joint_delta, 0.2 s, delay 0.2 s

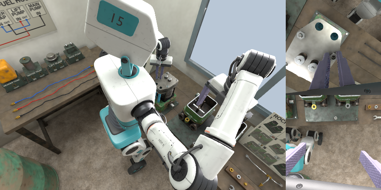R joints 18 129 23 103 -38 115 -152, 247 -365 536, 0 0 -100, 0 -100 0, 128. L joints 114 30 -93 123 -68 86 143, 317 80 298, 0 0 -100, -79 62 0, 16. Torso joints 373. Base. Camera -118 -462 1036, 29 51 -81, 87 -49 1

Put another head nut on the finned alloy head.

R499502501497501502499500 L507499485504499486498484 T499 B500500500
